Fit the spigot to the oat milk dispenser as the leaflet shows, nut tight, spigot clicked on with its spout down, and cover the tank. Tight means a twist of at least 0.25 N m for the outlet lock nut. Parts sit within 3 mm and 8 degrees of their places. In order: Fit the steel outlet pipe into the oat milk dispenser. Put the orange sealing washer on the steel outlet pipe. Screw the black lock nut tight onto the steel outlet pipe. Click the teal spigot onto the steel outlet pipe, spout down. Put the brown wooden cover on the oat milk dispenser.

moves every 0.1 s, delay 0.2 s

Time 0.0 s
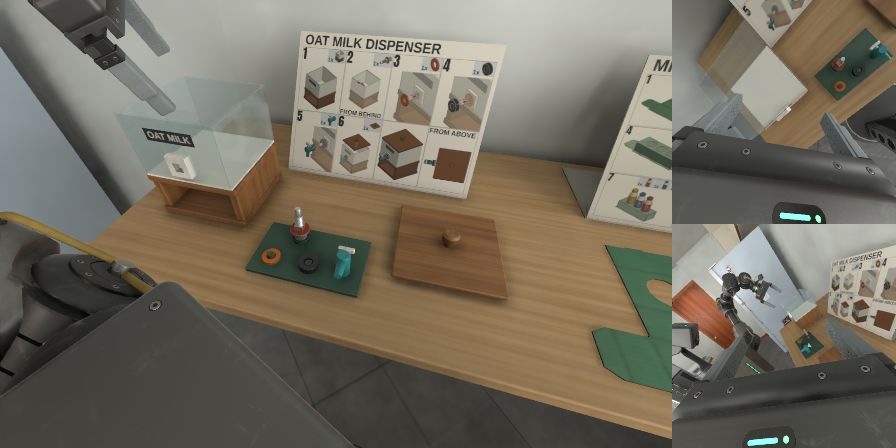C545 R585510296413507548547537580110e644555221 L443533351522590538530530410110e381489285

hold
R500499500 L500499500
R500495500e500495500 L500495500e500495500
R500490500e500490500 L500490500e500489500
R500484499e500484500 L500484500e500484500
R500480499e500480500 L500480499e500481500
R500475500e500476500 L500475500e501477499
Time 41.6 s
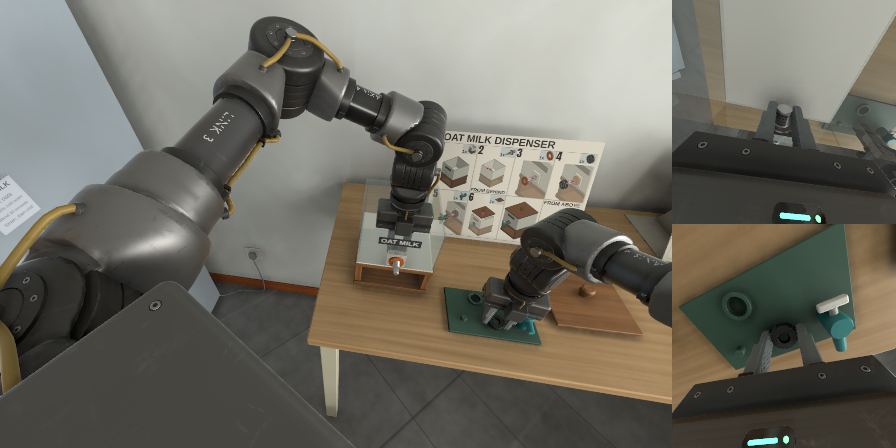C545 R592658327501600500594499467034e601563273 L535630357499600493599500484021e480533360

R495476500505498501500
R489481499508496501500
R482486500512493502500
R478489501516492502500
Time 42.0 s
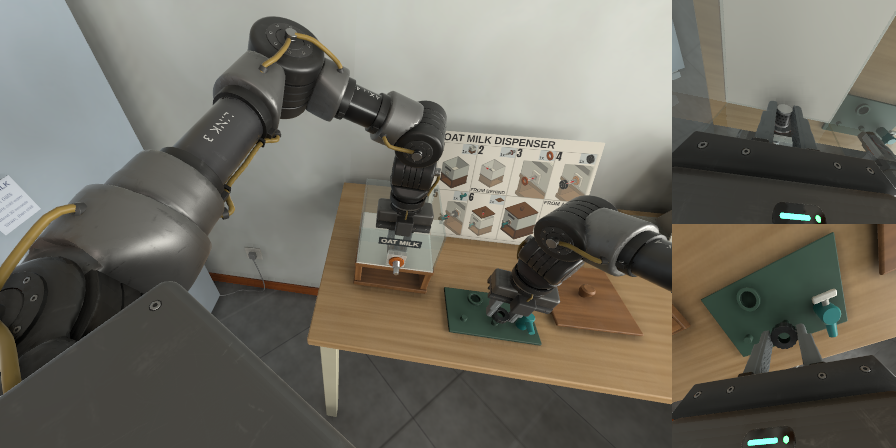C545 R591650327500600504595502468034e606557271 L535630358499600493599500484021e480533360

R477491501518492502500
R476491501519493503500
R477491501519494503500
R477490501519495502500
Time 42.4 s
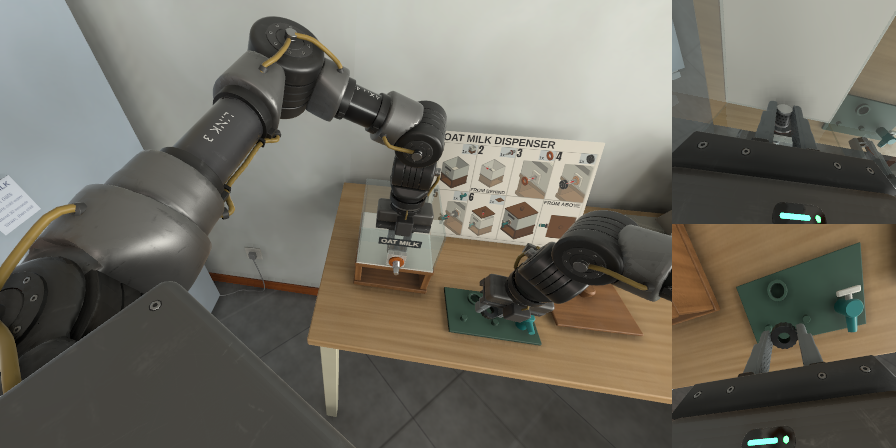C545 R582645328496597526597509480034e615555264 L535630358499600493599500484021e480533360

R477490500520496501500
R477490500520497501500
R477490500520497501500
R477490501520498501500
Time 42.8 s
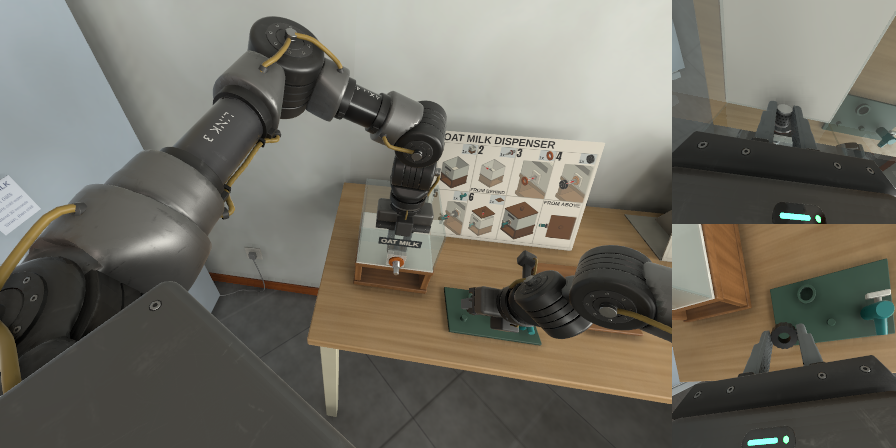C545 R573641328492586550598515489034e623559257 L535630358499600493599500484021e480533360

R477490501521499501500
R476489501521500500500e504531486
R477490501520501500500e500534487
R476491502520502500500
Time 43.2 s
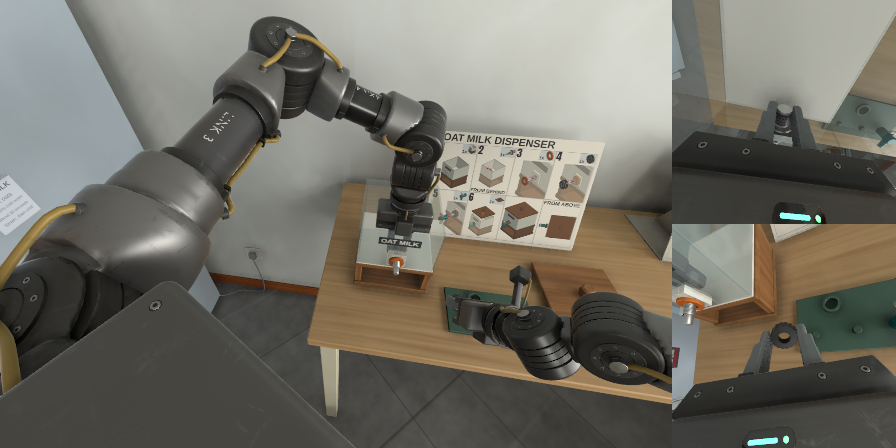C545 R564637329490569572598518496034e626568251 L535630358499600493599500484021e480533360

R477493504519503500500e489550488
R480493505517504499500e480556491
R480494506517504499500e470559495
R479494506517505499500e459561498
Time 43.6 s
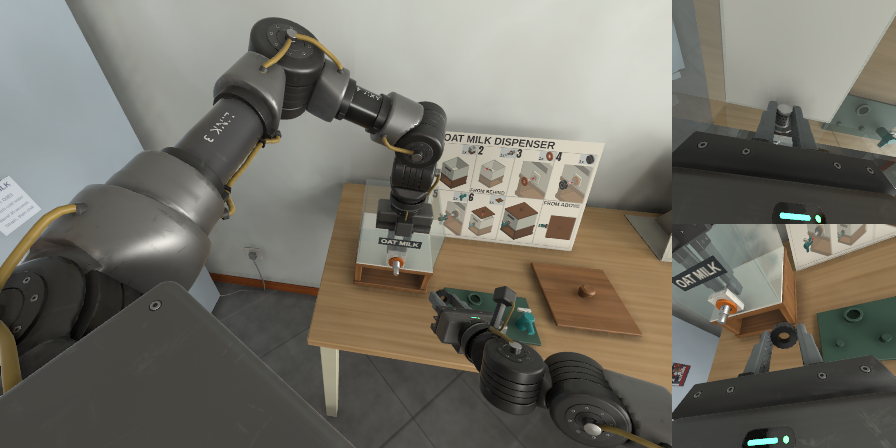C545 R554634330493549587598519498034e624583247 L535630358499600493599500484021e480533360

R478494506518506498500e448563499
R475493506519508498500e439558502
R472492507520509498500e431555499
R469491507519511498500e426552493
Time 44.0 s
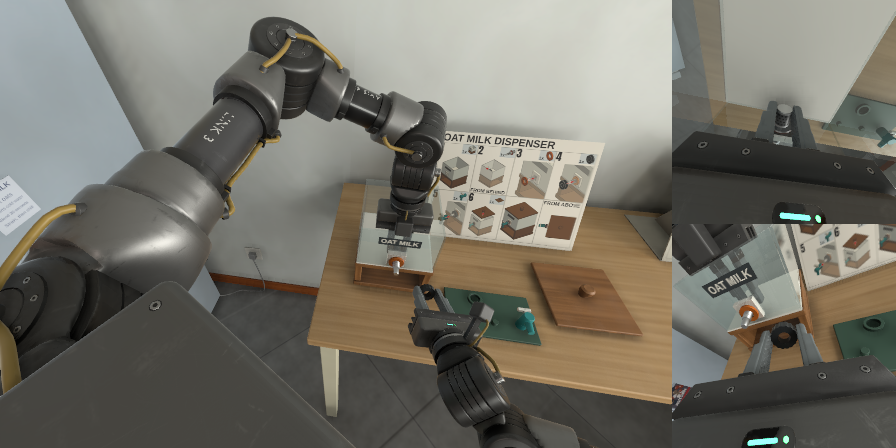C545 R545631333501526597598518495034e605611245 L535630358499600493599500484021e480533360

R470492507517511497500e428545487
R476493508513509498500e441531489
R484495509509506498500e459519491
R493497508505503499500e478510494
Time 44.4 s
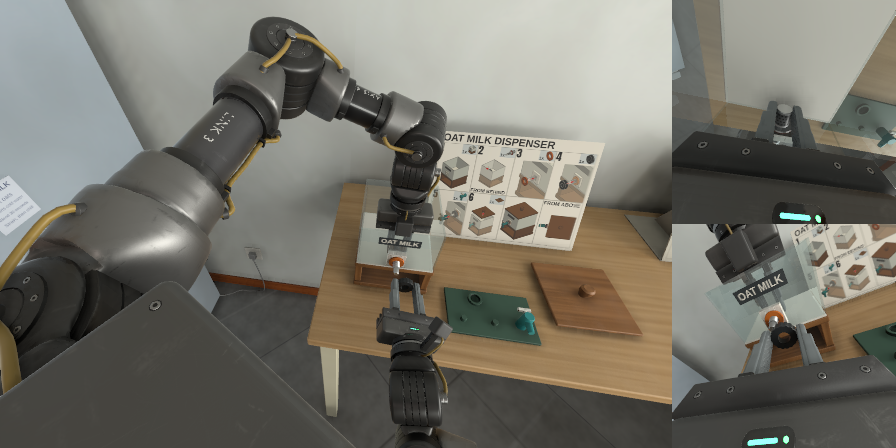C545 R535629335513506599597518486034e584626243 L535630358499600493599500484021e481533360

R498499506e490506495
hold
hold
hold
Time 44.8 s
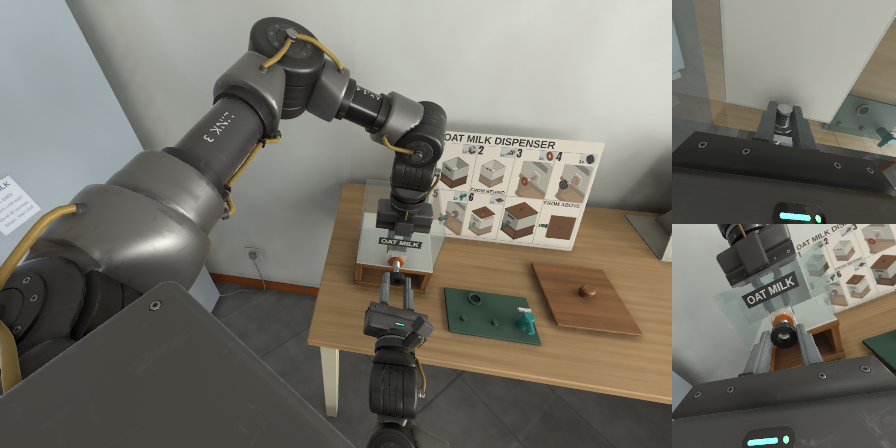C545 R532628338517500599597518483034e573631240 L535630358499600493599500484021e481533360

hold
R500500500
R499500501
R500500503500499500500
R500500504
R501500505
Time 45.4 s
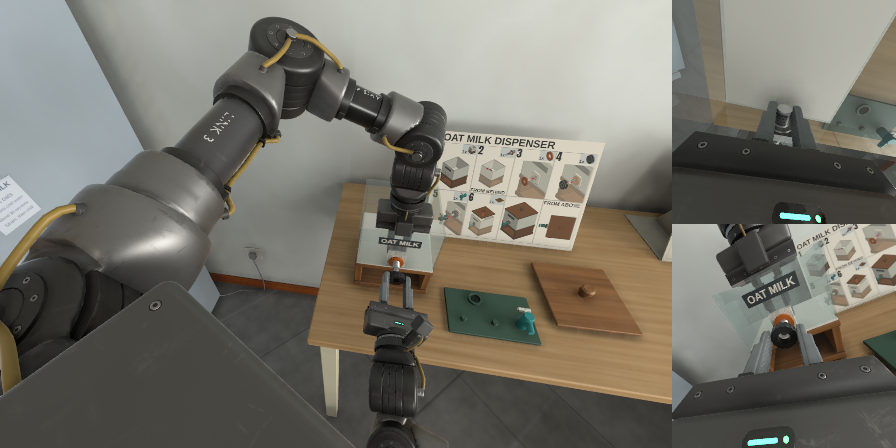C545 R532628339517500599597518483034e572631240 L535630358499600493599500484021e481533360

R501500505
R501499505
R501500505
R501500506
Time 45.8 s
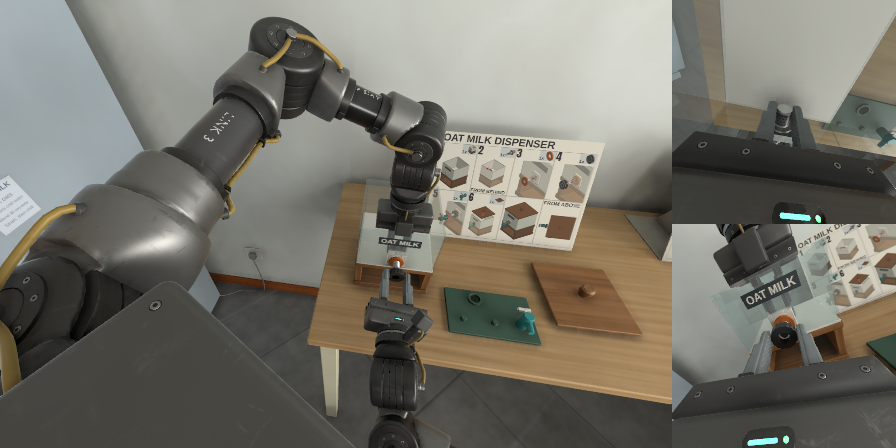C545 R532628341516500599597518484034e573630241 L535630358499600493599500484021e481533360

R501500506
R501499506
R501499505
R501499504
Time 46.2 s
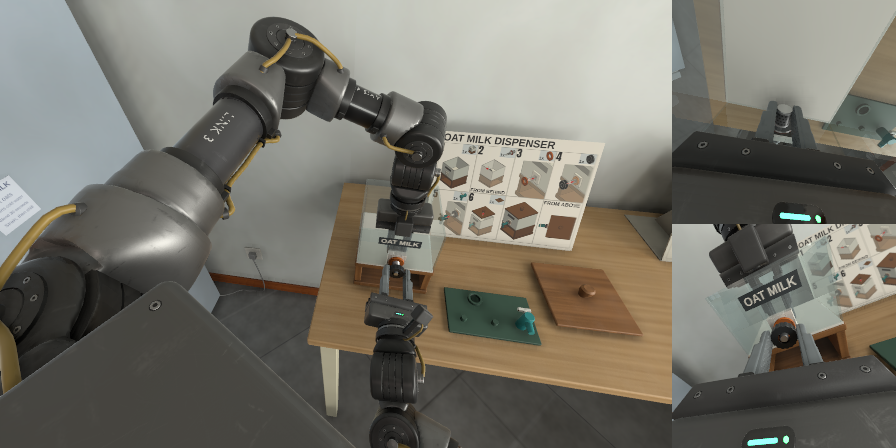C545 R533628343516500599597518484034e573630242 L535630358499600493599500484021e481533360

R500499503
R500500502
R500500502
hold
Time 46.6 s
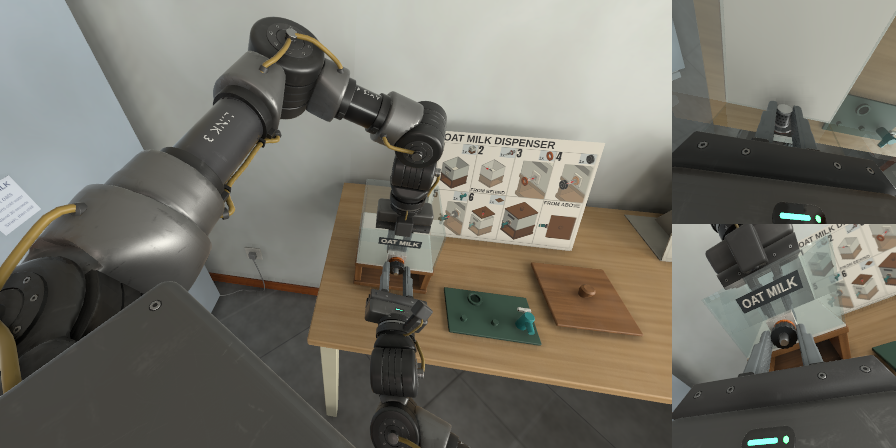C545 R533628345516500599597518484034e573629243 L535630358499600493599500484021e481533360

R500499501
hold
hold
R500500500502500511500
R500500500504500525500
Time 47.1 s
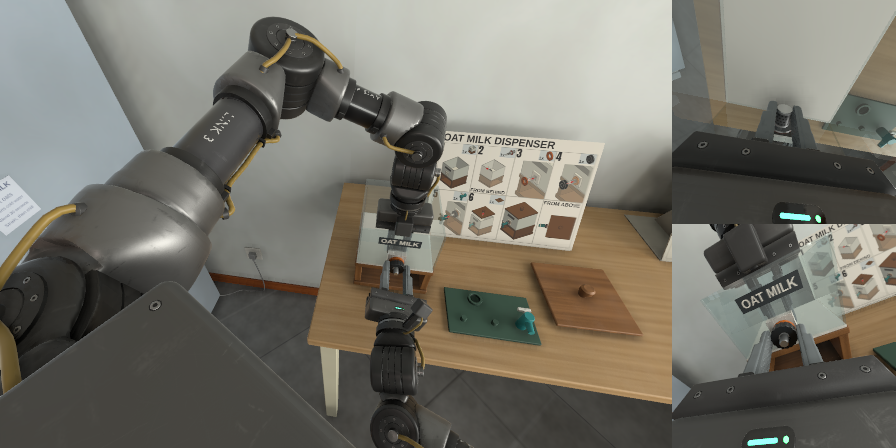C545 R533628346516500599597518484034e573629244 L535630358499600493599500484021e481533360

R500500500506500540500
R500500500508500550500e491509488
R500500500509500556500
R500500500509500557500
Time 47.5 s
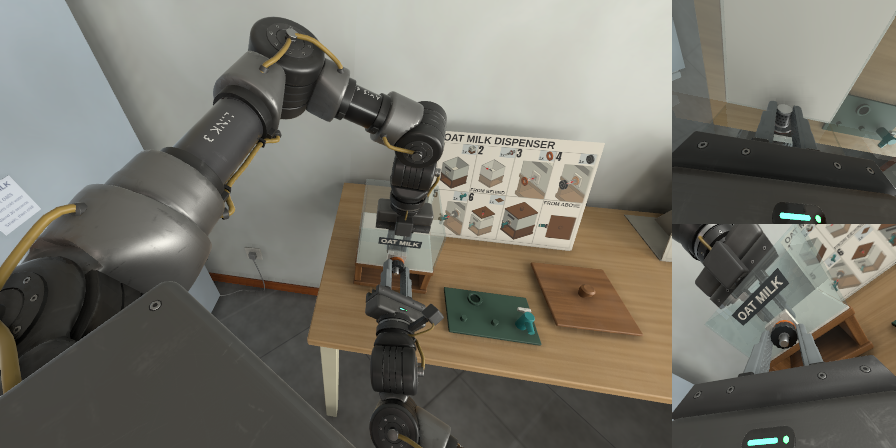C545 R533628346516500599583554486034e571631241 L535630358499600493599500484021e481533360

R500500500509500557500
R499500500509500557500e485509486
R499500500510500557500
R499500500510500557500e487506490
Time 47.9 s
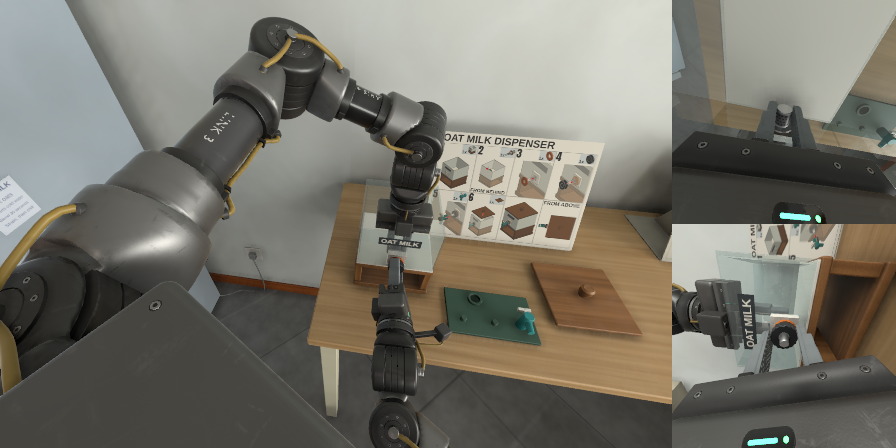C545 R533629346516500599519598497034e566635235 L535630358499600493599500484021e481533360

R500500500509500557500e493503495
R500499500509500557500e498501499 L500500499499500500500
R500499500509500557500e501500501
R500499500510500557500e501499502 L500500499
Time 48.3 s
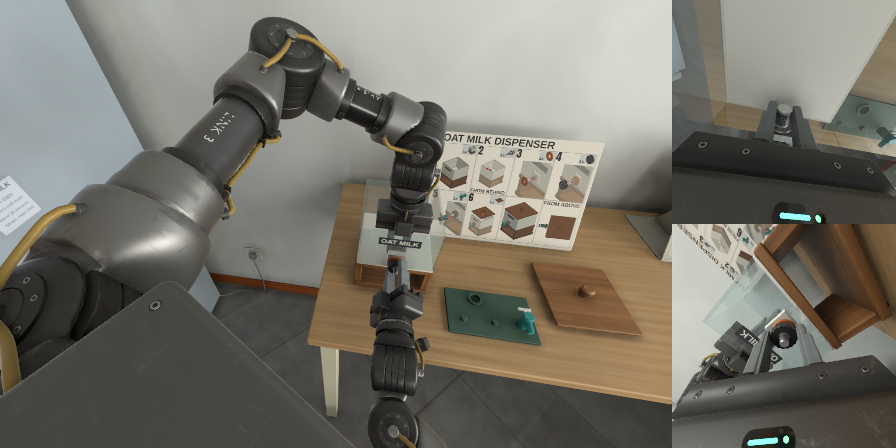C545 R533629346517500599444582509034e561638231 L535630358498600493599500484021e481533360

R500499500510500557500e502499502
R500499500510500557500e501499502
R500499500510500557500e501499502 L500500499
R500499500510500557500e499500500
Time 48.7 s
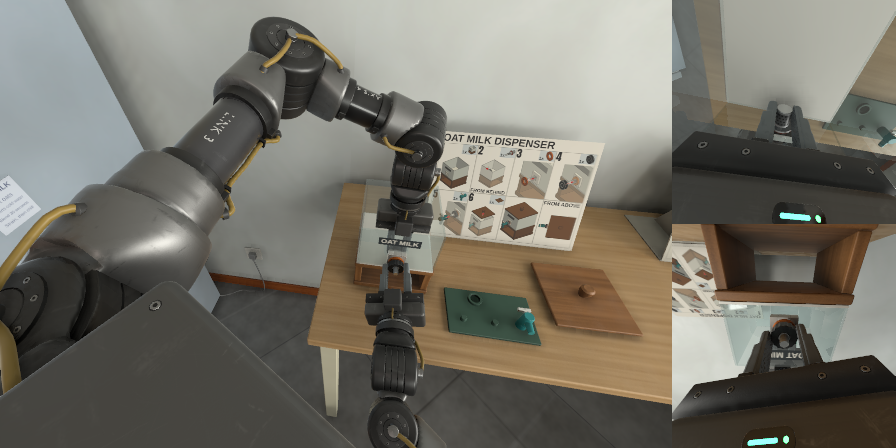C545 R533629346516500599403516516034e561638231 L535630358498600492599500483021e481533360

R500499500510500557500e498501499
R500499500510500558500e499500500
R500499500510500557500e500499501
R500499500509500557500e501499501
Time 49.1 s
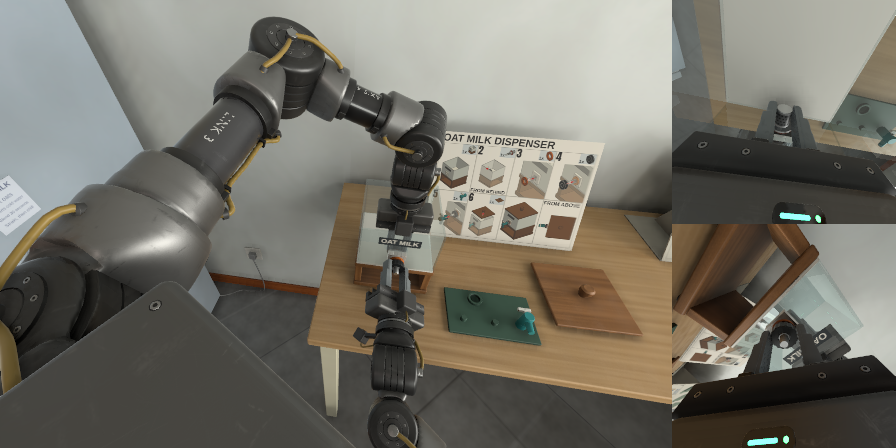C545 R533629346516500599421440513034e561638231 L535630358498600492599500484021e481533360

R500499500509500557500e501500501
R500499500510500557500e501500502
R501499500510500557500e501499501
R501499500510500558500e499500500
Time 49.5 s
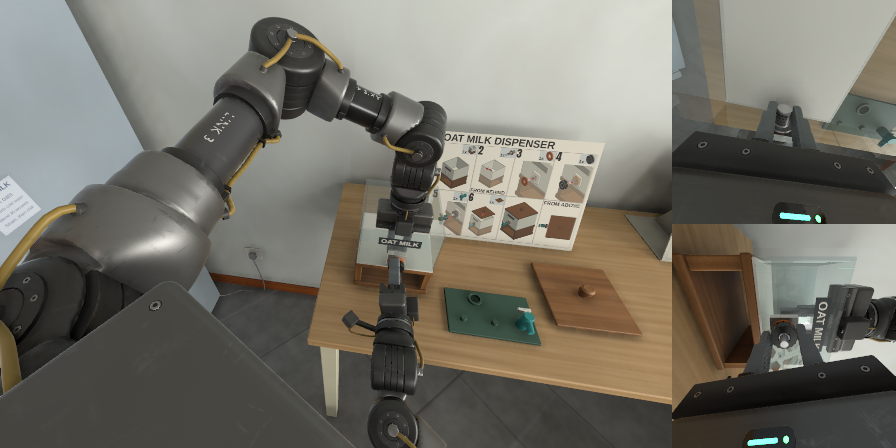C545 R533628346516500599487401502034e561638231 L535630358498600492599500484021e481533360

R501499500509500557500e499500499
R501500500509500555500e499500500
R500500500507500544500e501499502
R500500500505500530514
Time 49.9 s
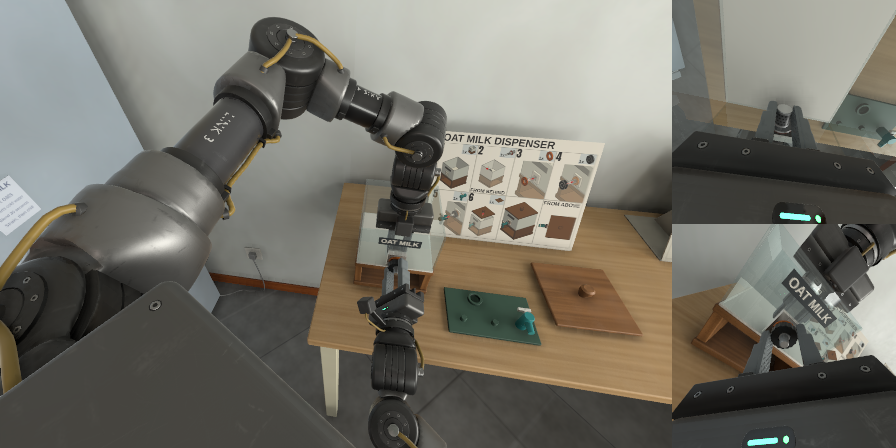C545 R533628346516500599562422490034e561638231 L535630358499600492599500484021e481533360

R500500500503500515510e500500501
R500499500501500506500
hold
R500500500500500498500
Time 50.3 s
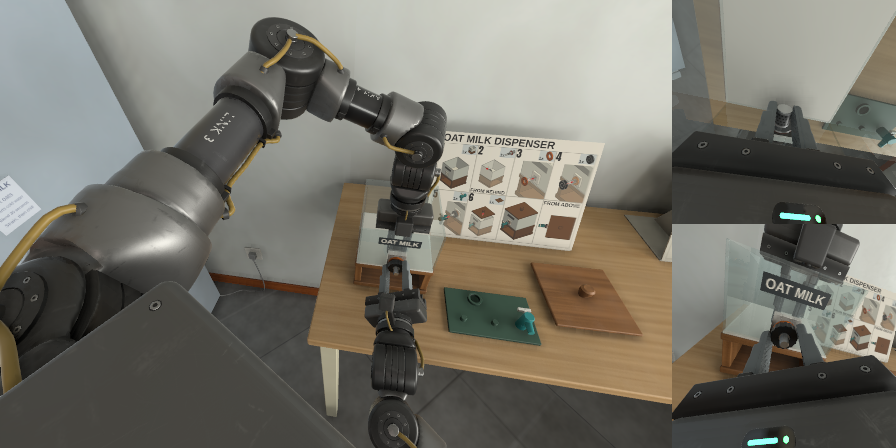C545 R533628346516500599586451486044e561638231 L535630358499600492599500484021e481533360

R500500499498500486500
R500500499496500472500
R500500499493500458500e513493513
R500500500491500447500
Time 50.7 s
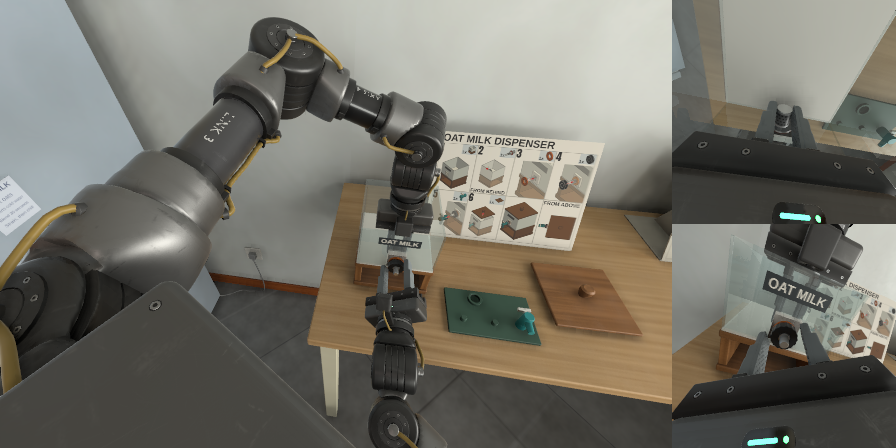C545 R533628346516500599579441487044e562638232 L535630358499600492599500484021e481533360

R500499500490500442500e516488518
R500500500490500441500
R499499500491500441500e513487518
R499500500491500442500
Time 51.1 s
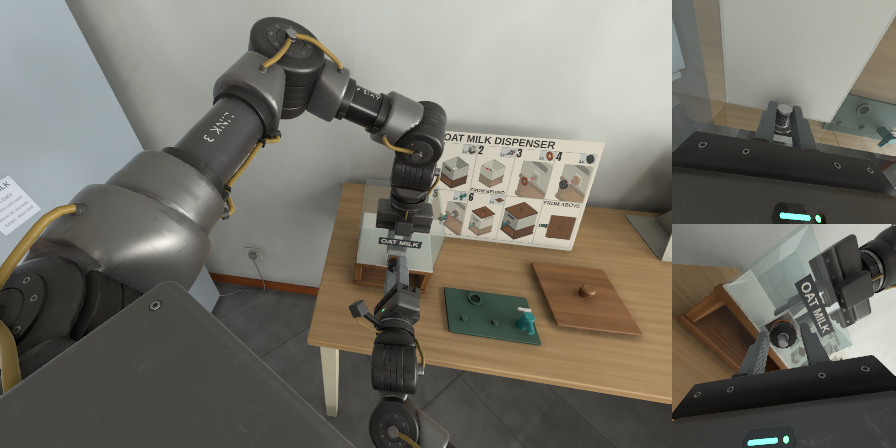C545 R533628346516500599519402497044e567634237 L535630357499600492599500484021e480533360

R500499500491500441500e511486518
R500500499490501441500
R500499500490501442500e505492510
R499499500490500441500
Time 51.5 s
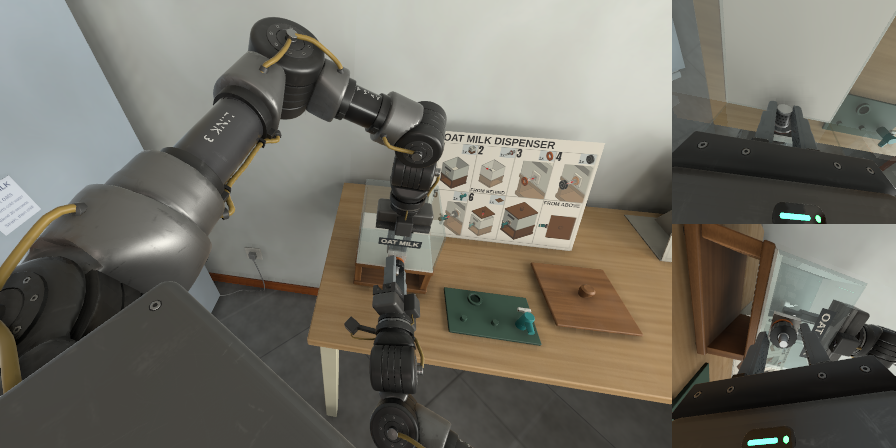C545 R533628346516499599442419509044e572629244 L535630358499600492599500484021e481533360

R500500500490500441500e502498502
R500500499491500441500e499502498
R500501499490500441500e499502498
R500499499490500441500e500499501
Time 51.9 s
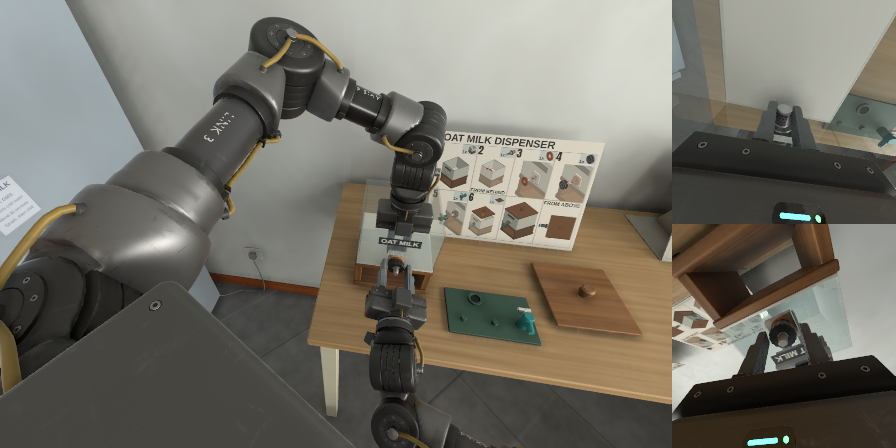C545 R533628347516500599402489516044e574626247 L535630357498600492599500484021e481533360

R500499500491500441500e499500499
R500500499491500442500e498502497
R500500499490500441500e499500500
R500499499490500441500e500500501
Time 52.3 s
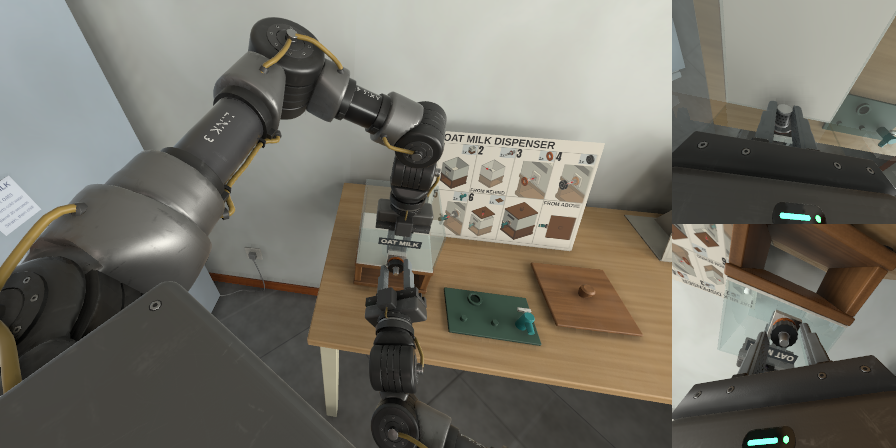C545 R533629346516499599426566512044e574627246 L535630357498600492599500484021e481533360

R500499500491500441500e499501500
R500500500491500441500e499500501
R500500500491500441500e499500501
R500499499491500441500e499501499
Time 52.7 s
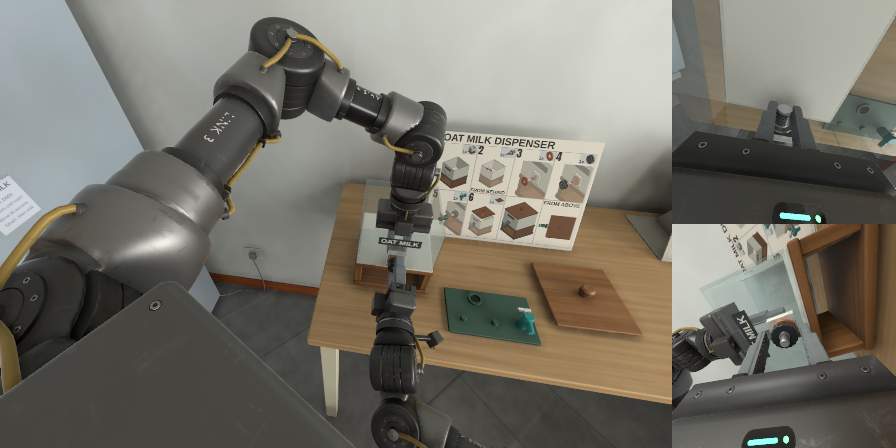C545 R533628346516500599497600501044e574627246 L535630358498600492599500484021e481533360

R500500499490500441500
R500499499490500441500e499499501
R500499500491500441500
R500501499491500444500
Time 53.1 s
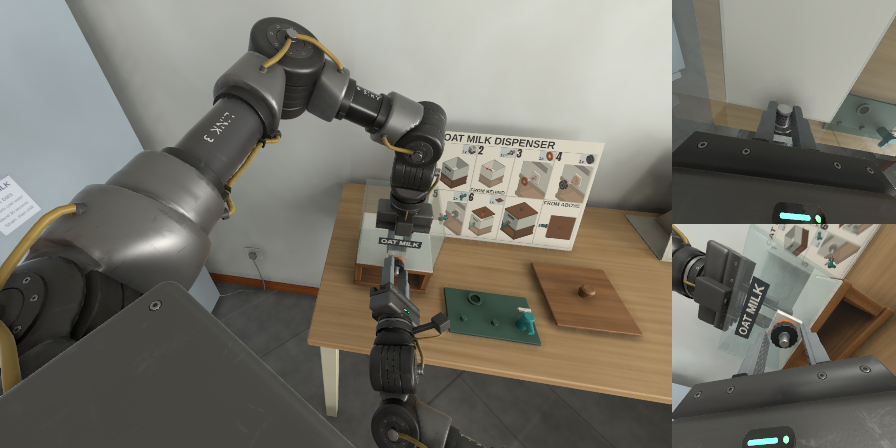C545 R533628346516500599571569488044e574627247 L535630358499600492599500484021e481533360

R500499500493500456500
R500500500495500471500
R500500500498500486500
hold
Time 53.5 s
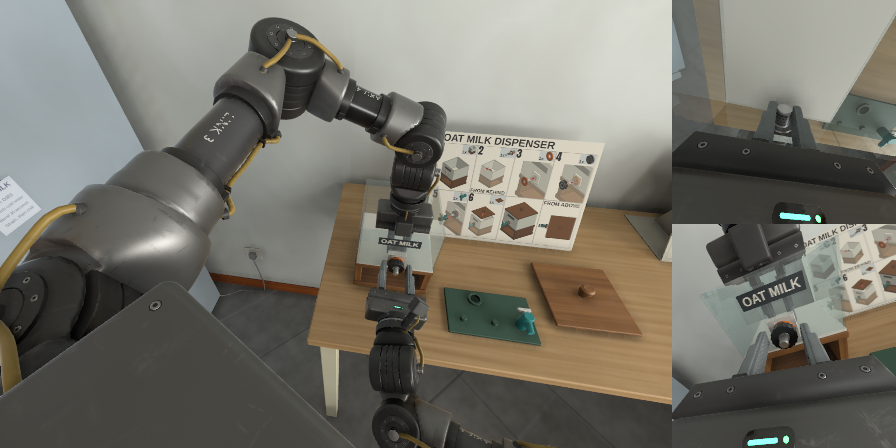C545 R533628346516500599598507484044e575624249 L535630358498600492599500484021e481533360

hold
R500499499500500500460
R500499499500500500460
R500500499500500500460
R500500500500500500464
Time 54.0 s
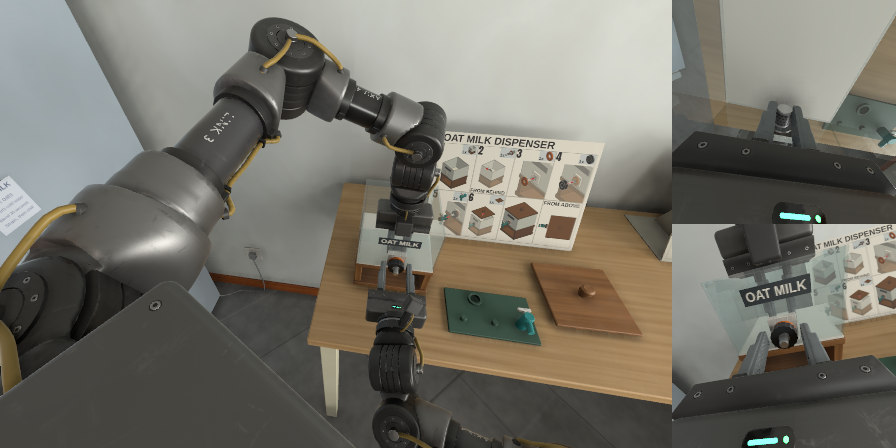C545 R533628346516500599599499484043e575624250 L535630358499600492599500484021e481533360

hold
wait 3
R500500500502500512500
R500500500504500525500
R500500500507500540500
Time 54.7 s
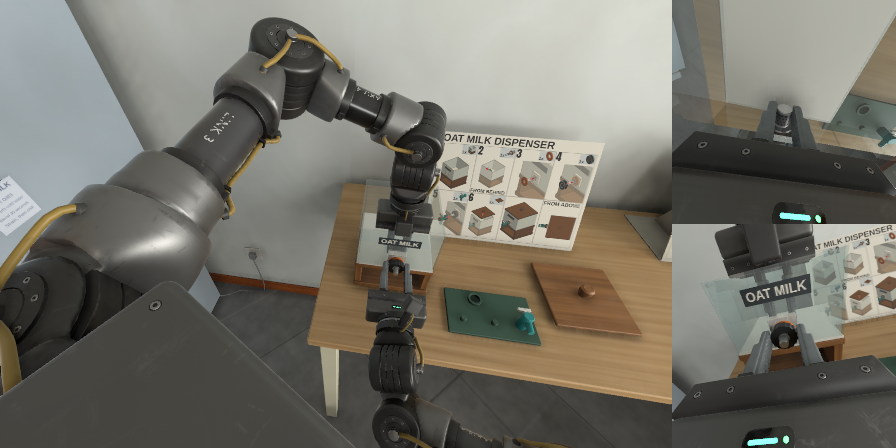C545 R533628346516500599599500484035e575624250 L535630358499600492599500484021e481533360

R500500500508500550500e493511488
R500500500509500557500
R500500500509500558500
R499500500509500558500e489512485
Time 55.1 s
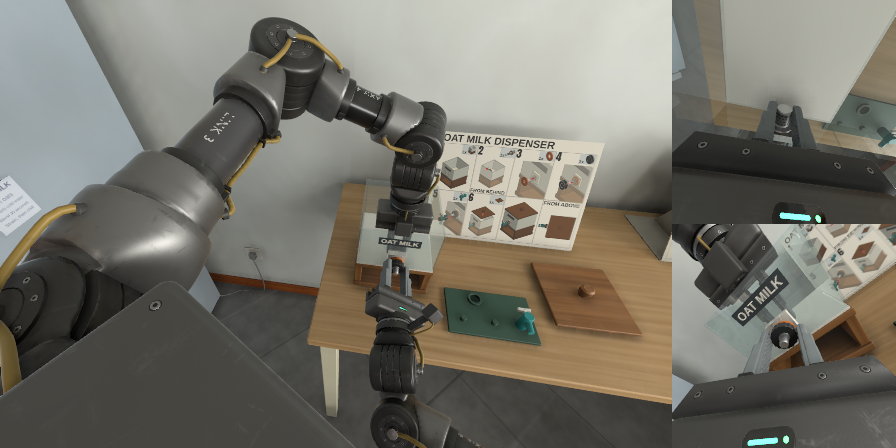C545 R533628347516500599582556487035e573627246 L535630358498600492599500484021e481533360

R499500500510500559500
R499500500510500558500
R499499500510500558500e487511485
R499499500510499558500
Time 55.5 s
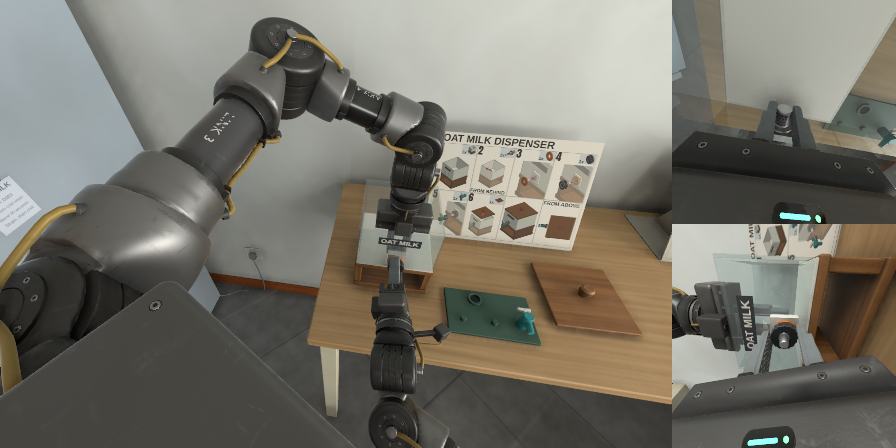C545 R533629347517500599516599498035e569632240 L535630358498600492599501483021e481533360

R499499500510499558500
R499499500510500559500e484508486
R499499500509500558500e491504493
R500499500510500558500e498501498
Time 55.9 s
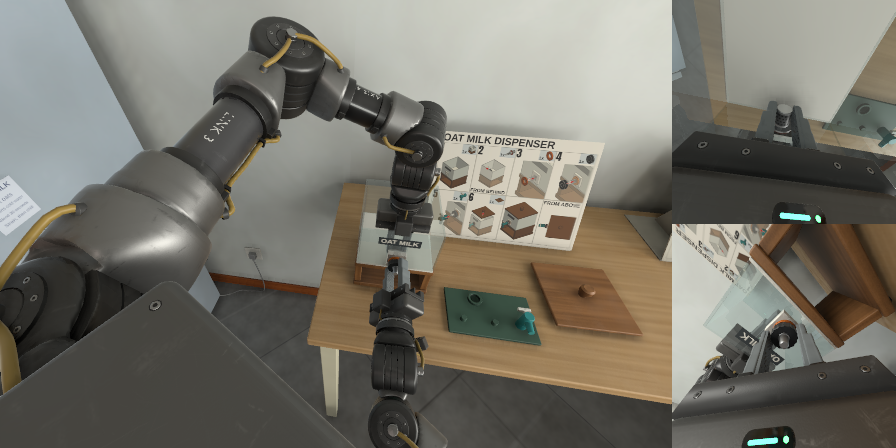C545 R533629347516500599439579510035e563637233 L535630358498600492599500483021e481533360

R500499500510500558500e500500500
R500499500510500558500e501499501
R500499500510500557500e501500500
R500499500510500558500e502500501
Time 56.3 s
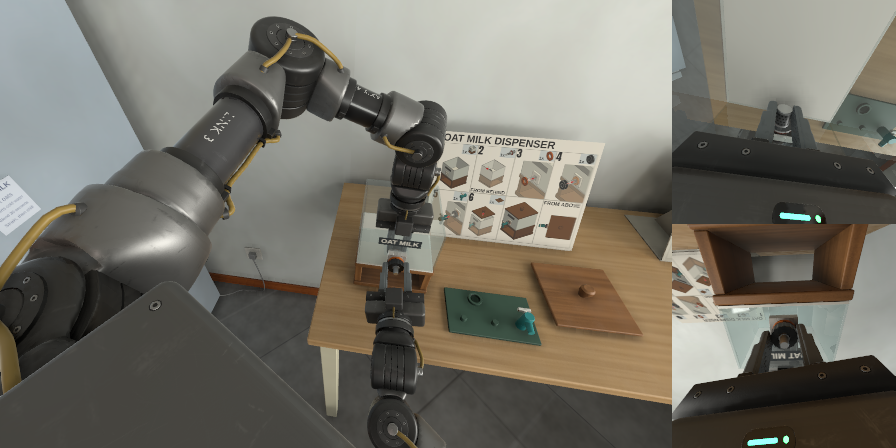C545 R533629347517500599402509517035e561638231 L535630358498600492599500483021e481533360

R500499500510500558500e501500500
R501499500510500558500e501499500
R501499500510500558500e501499500
R501499500510500558500e502500501
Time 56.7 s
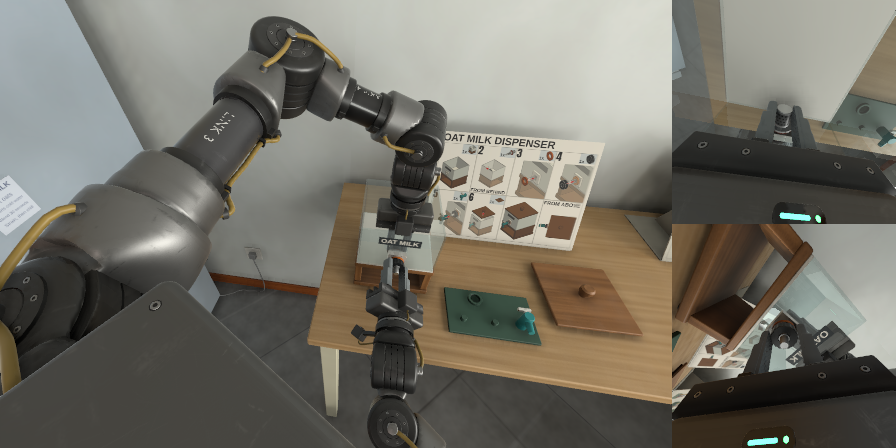C545 R533629347517500599426434512035e561638232 L535630357498600492599500484021e481533360

R501500500510500558500e501500501
R501500500510500558500e501500501
R501500500510500558500e500499500
R501500500510500558500e500500501
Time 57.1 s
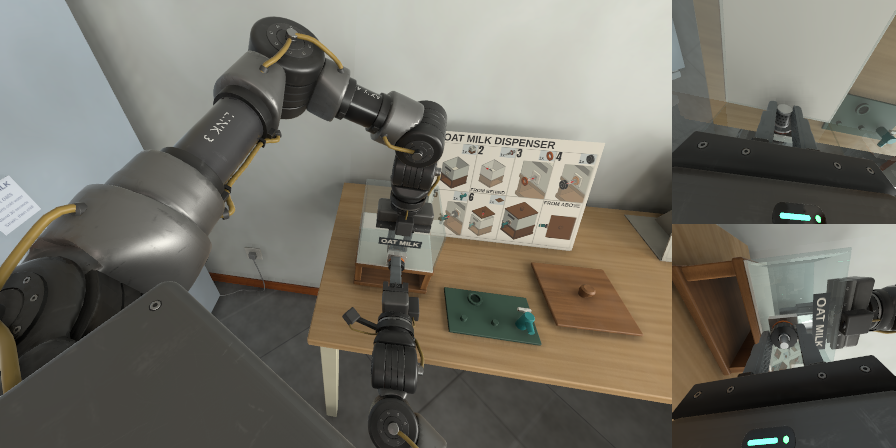C545 R533628347516500599497400500035e561638232 L535630358499600492599500484021e481533360

R500500500509500556500e500500501
R500500500507500545500e499501500
R500500500505500531514e500499500
R500500500503500515509
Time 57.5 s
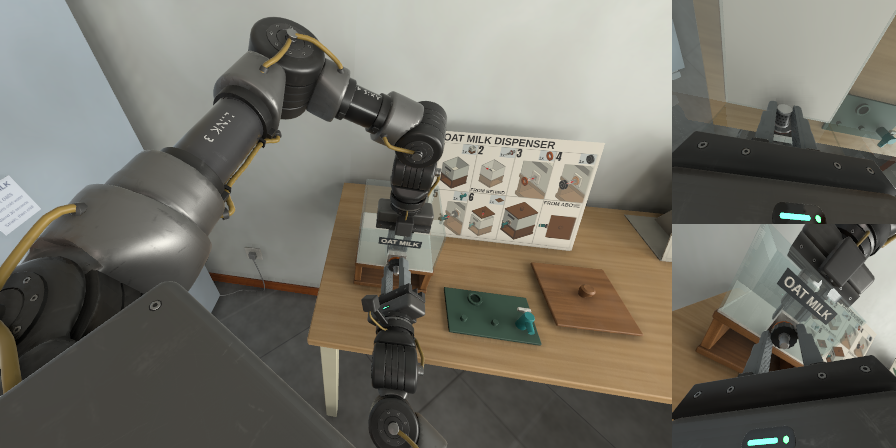C545 R533628347516500599568428489035e561637232 L535630358499600492599500484021e481533360

R500500500501500505500
hold
R500499499499500498500
R500500499498500487500
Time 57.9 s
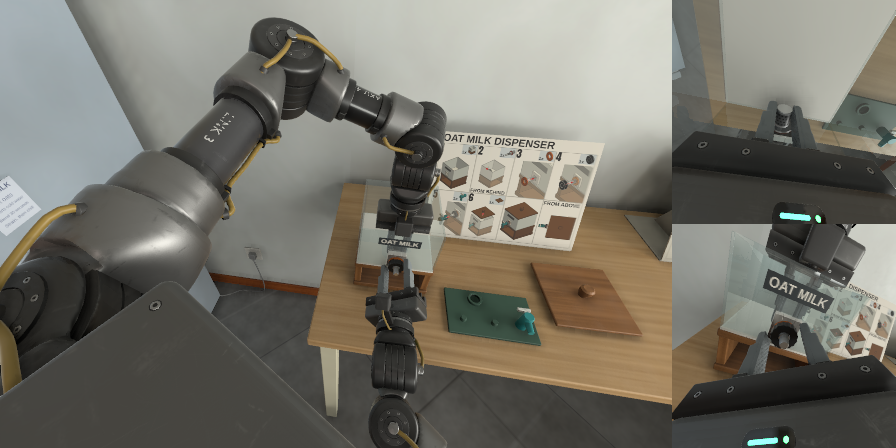C545 R533629347516500599581443486044e561637232 L535631357499600492599500484021e481533360

R500500499496500473500e509495509
R500500500493500457500
R500499500491500447500e516490517
R500499500491500442500
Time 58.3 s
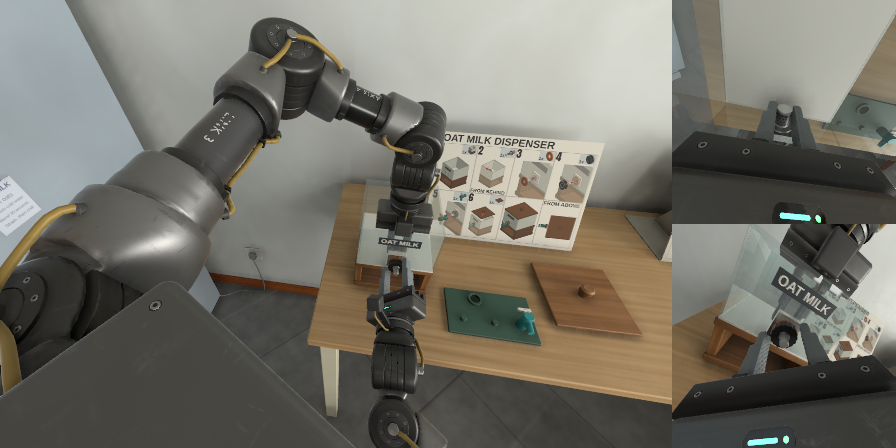C545 R533629347516500599565425489044e563637233 L535630358499600492599500484021e481533360

R499499500491500441500e514488518
R499499500490500442500
R500499500490500442500e512486518
R500500499490500442500
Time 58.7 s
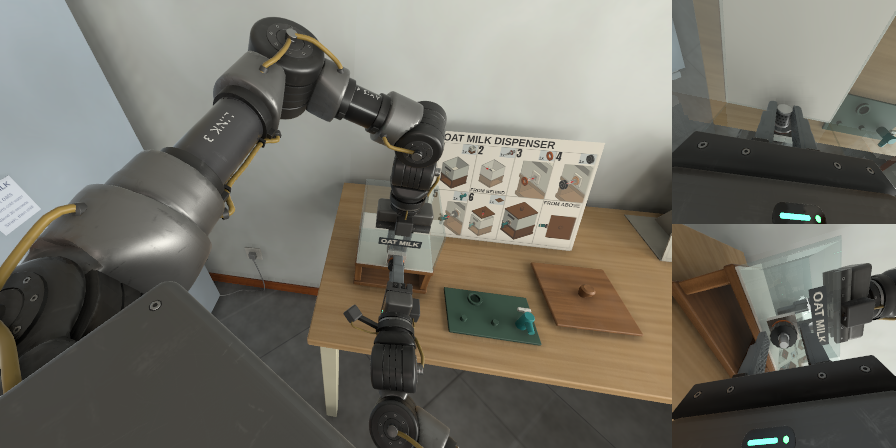C545 R533628347516499599490400501044e569632239 L535630358499600492599500484021e480533360

R500500499491500441500e509486517
R499500499491500441500e504492510
R500499500490500441500e501497504
R500500500490501441500
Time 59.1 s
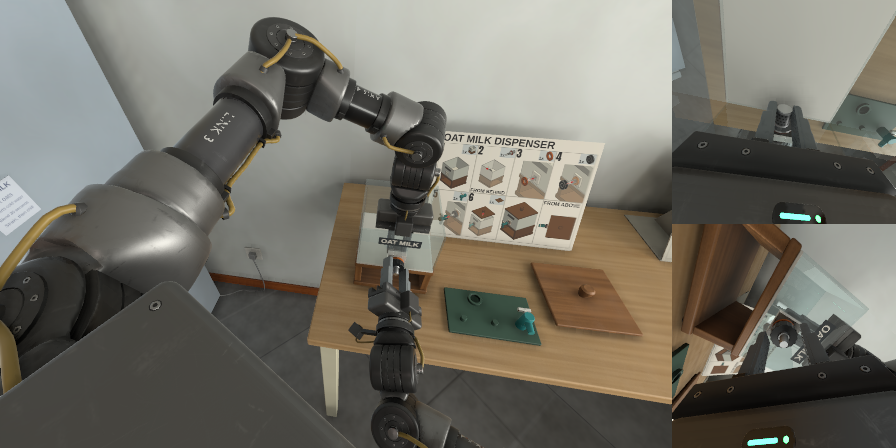C545 R533629347516499599421440512044e573627246 L535630358499600492599500484021e481533360

R500499500491500441500e500500501
R500499500491500441500e499502498
R500500499490500441500e499503497
R500500499490500441500e499500500
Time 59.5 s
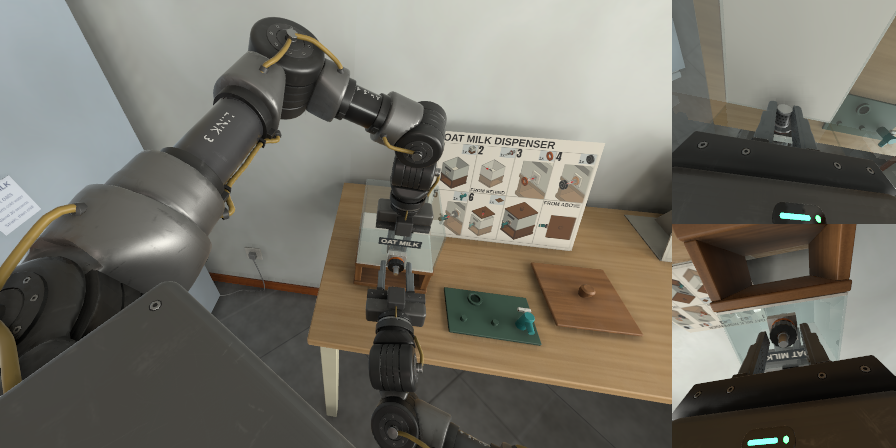C545 R533628347516499599403518516044e574626248 L535630357499600492599500484021e481533360

R500500499490500441500e499500500
R500500500491500441500e499499500
R500500499491500441500e499500500
R500499499491500441500e499500501
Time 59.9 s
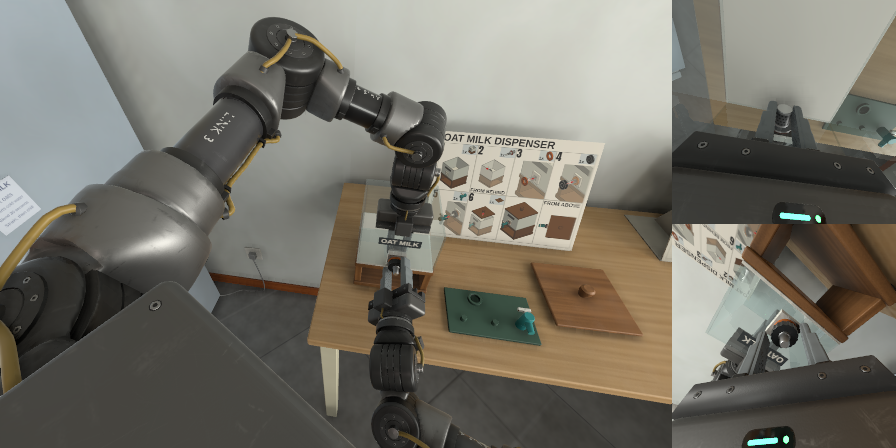C545 R533629347516500599448585509044e574626247 L535630358498600492599500484021e481533360

R500499499490500441500e500500501
R500499500491500442500e499500501
R500500500491500441500e499500501
R500500500491500441500e499500501
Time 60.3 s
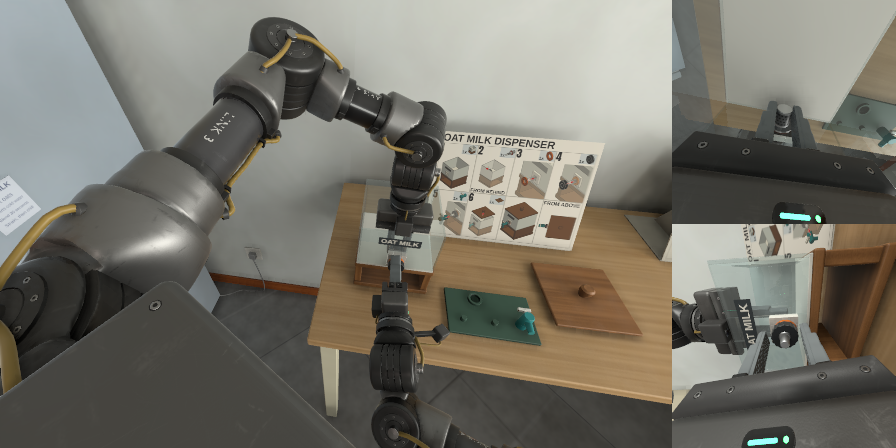C545 R533628347516500599526596496044e574626247 L535630358498600492599500484021e481533360

R500499499490500441500e499500500
R500499499490500441500
R500500499491500444500
R500500500494500456500
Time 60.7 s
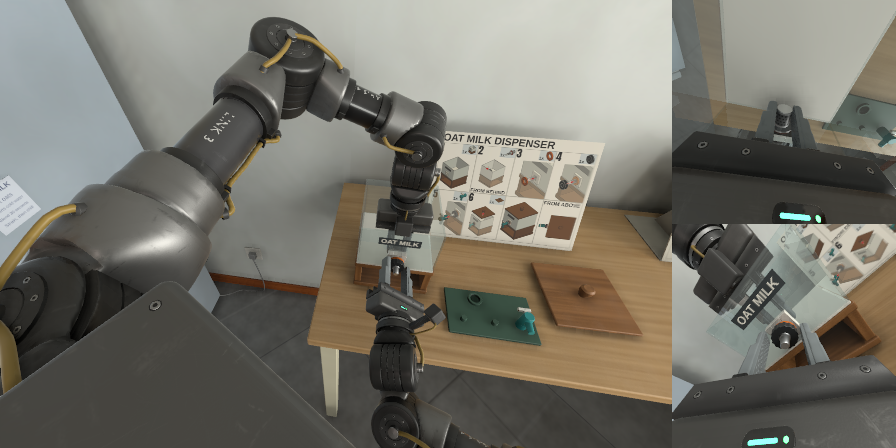C545 R533628347516500599588545485044e574626247 L535630357498600492599500484021e481533360

R500500500496500472500
R500500500498500486500
hold
hold
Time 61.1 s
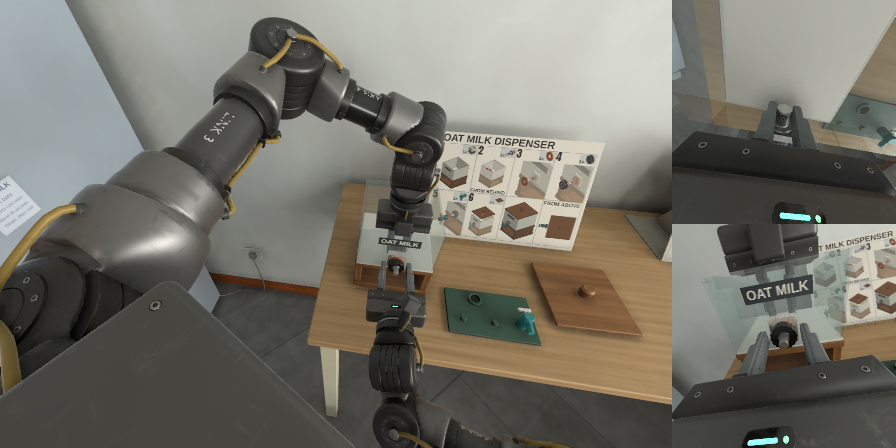C545 R533629347516500599598491484044e575623251 L535630358499600492599500484021e481533360

R500499499500500500460
R500499499500500500460
R500499499500500500460
R500500500500500501460
R500500500500500501490
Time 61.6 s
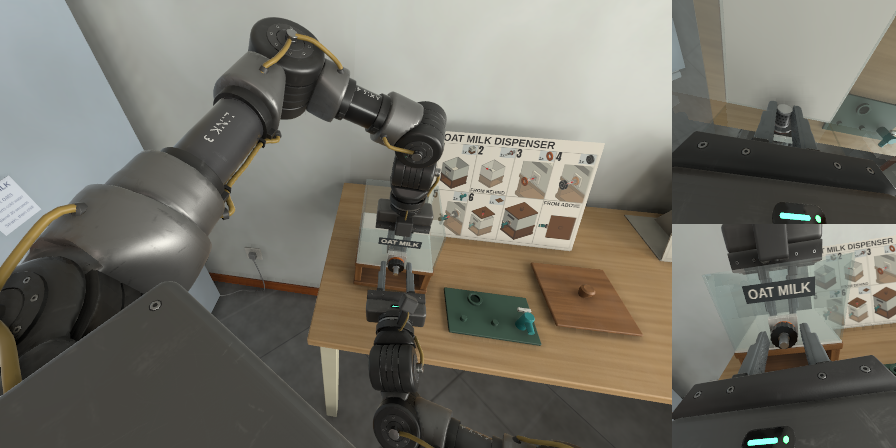C545 R533629347516499599598490484041e576623251 L535630358499600492599500484021e481533360

R500500500500500500490
R500500500500500500490
hold
hold
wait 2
